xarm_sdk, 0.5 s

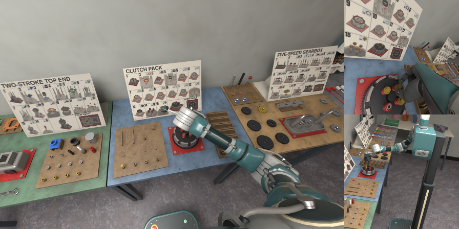R 506 -179 904, 1 -1 -100, 76 -65 1, 5, tips 15 32 124, 16 59 126, 7 45 63, -10 43 56, -22 42 51. Base. Head -11 53. Camera 126 -17 1527, 59 -11 -80, -19 -98 0
arm.set_servo_cartesian([505.9, -178.9, 904.1, 179.5, 0.1, 49.8])
arm.set_gripper_position(44)
arm.move_thumb(15.2, 32.4, 124.4)
arm.move_index(16.3, 59.4, 125.6)
arm.move_middle(6.5, 45.4, 62.5)
arm.move_ring(-10.0, 43.2, 56.2)
arm.move_little(-22.0, 42.0, 51.2)
base.move(0.0, 0.0, 0.0)
head.move(-11.0, 53.0)

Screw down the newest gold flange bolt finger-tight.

arm.set_servo_cartesian([504.9, -178.2, 903.8, 180.3, 0.4, 110.9])
arm.set_gripper_position(86)
arm.move_thumb(15.2, 29.5, 124.4)
arm.move_index(15.8, 63.0, 125.6)
arm.move_middle(6.6, 44.3, 67.0)
arm.move_ring(-10.0, 41.7, 59.2)
arm.move_little(-21.4, 40.5, 53.7)
